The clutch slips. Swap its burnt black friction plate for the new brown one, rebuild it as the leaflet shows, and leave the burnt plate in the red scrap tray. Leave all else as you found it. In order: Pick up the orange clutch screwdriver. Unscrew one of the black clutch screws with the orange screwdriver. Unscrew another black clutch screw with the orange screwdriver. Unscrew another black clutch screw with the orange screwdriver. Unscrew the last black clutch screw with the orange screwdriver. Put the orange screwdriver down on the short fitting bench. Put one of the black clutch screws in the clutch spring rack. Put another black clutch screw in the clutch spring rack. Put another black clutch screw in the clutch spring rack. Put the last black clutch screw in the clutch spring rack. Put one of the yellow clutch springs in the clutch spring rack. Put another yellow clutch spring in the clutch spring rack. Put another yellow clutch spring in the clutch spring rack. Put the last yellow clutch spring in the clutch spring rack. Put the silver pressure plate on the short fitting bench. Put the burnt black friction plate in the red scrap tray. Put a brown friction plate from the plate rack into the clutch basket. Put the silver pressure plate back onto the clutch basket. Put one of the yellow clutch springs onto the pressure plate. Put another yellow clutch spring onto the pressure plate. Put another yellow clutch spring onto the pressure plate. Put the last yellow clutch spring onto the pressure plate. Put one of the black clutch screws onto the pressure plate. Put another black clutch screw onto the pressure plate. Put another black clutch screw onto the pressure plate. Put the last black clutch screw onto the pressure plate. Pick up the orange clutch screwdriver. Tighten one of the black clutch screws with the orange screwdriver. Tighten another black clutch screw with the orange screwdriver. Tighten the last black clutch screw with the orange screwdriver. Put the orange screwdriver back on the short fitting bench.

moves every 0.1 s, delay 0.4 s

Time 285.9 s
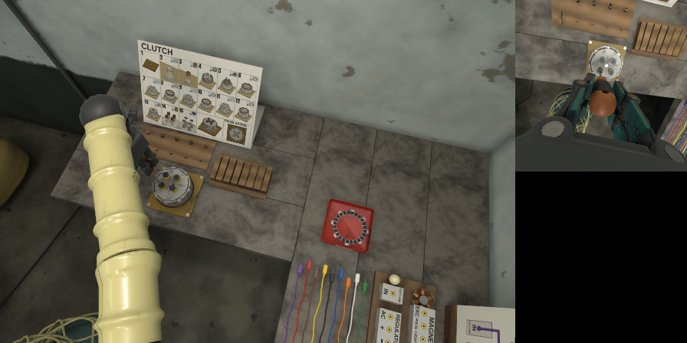C567 R424700343503600502592498460031e458630228

R499502501498559499500e475479504
R499502501499559499500
R500503501499559500500
R500503502499559500500
R500503502498559499500e469480505
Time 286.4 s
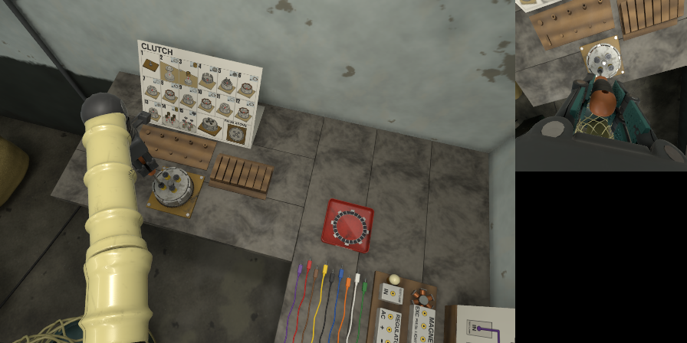C567 R423701343502600500559499419031e453625229

R501503501498559499500
R501503500499559500500
R501503499499559499500
R501503499498559499500e462483506
R501503500498558500500
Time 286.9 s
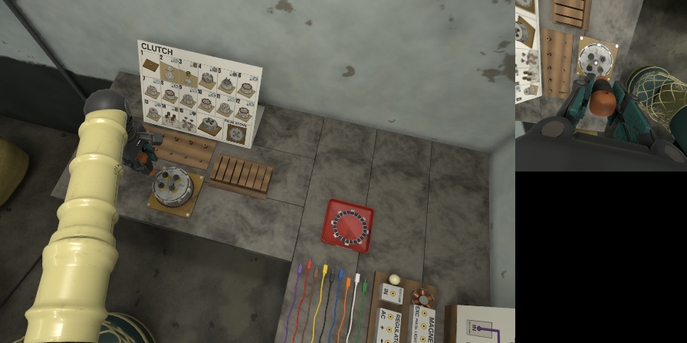C567 R423701344500600498465498406031e438614230

R502503499499559500500
R501503499499559500500
R500503499498559499500
R500503499498559499500
R500503498499560499500e450492511
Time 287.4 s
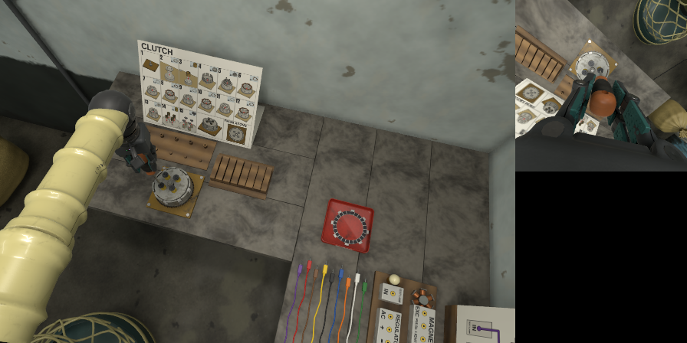C567 R424701344497600499400497499031e420604231

R499503497499559499500
R499503498499559500500
R498503499498559500500
R498502499498556499500
R499498499499537499500
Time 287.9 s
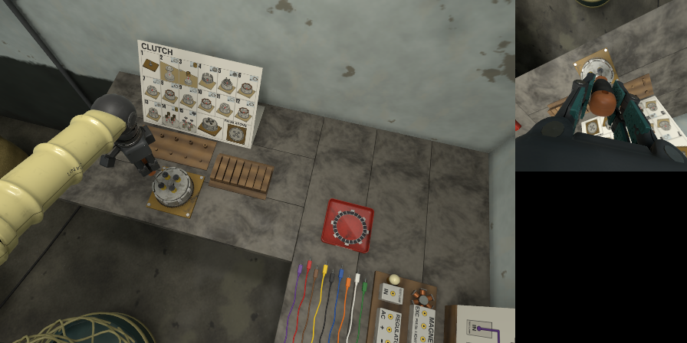C567 R425701344497600502453496588031e396598235

R501494499499513499500
R502493501499481499500
R501496502499456500500
R501499502499445500500
R500500502500443501500
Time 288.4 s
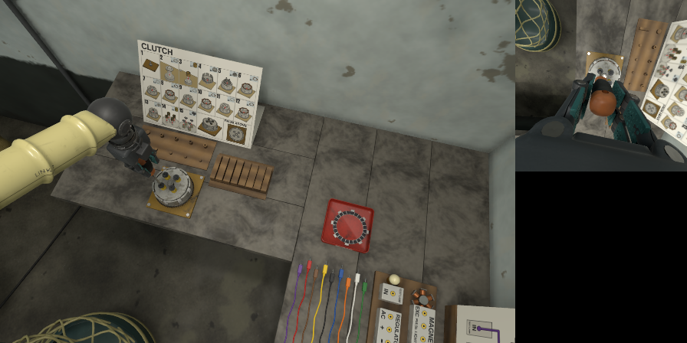C567 R424701343499600504542497591031e371598242

R499499502501442501500e555502485
R500499502501441501500
R501500501500442500500
R500500501500443500500
R498499501500442500500
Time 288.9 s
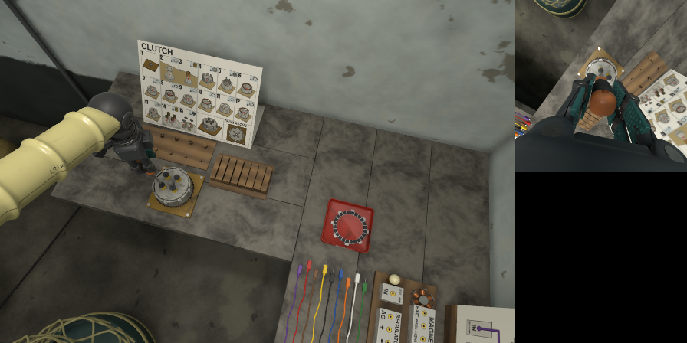C567 R425699344498600502474498597031e388597237

R498500501500442500500e544516495
R499500501500442501500
R499501500500443501500
R498500500500442500500
R498500499500442500500
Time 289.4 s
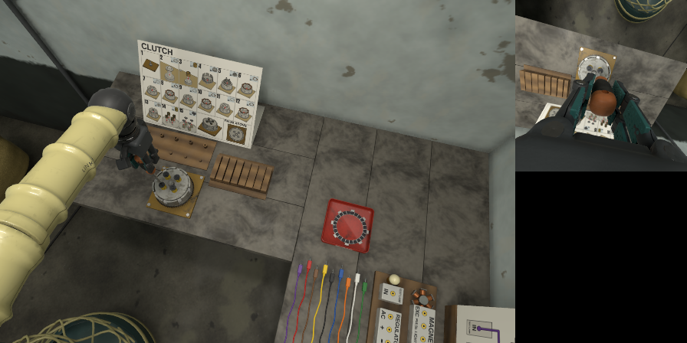C567 R425699344497600499402498521031e414602232

R499499499500442500500e533520498
R499500499500442500500
R499500499500442501500
R498500499500442501500
R500500499500442500500e527522499
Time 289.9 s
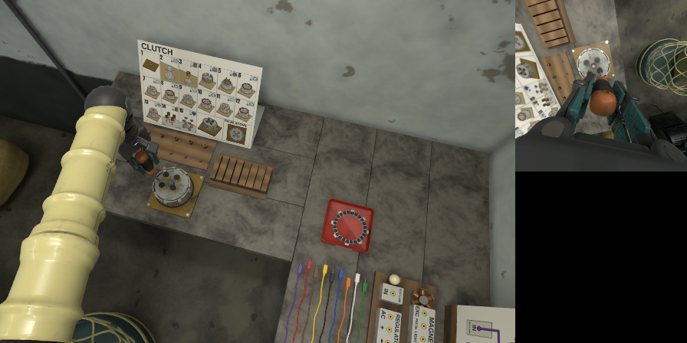C567 R424699345500600497428498430031e434611230

R500500499500442500500
R500500499500444500500
R500500499500446500500e521521499
R499503499500463500500
R499508499
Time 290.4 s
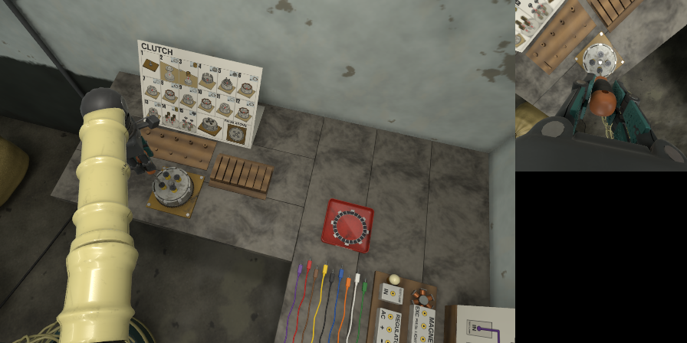C567 R424699344502600498529497404031e450622229

R498506499500498500500
hold
hold
hold
R499501500
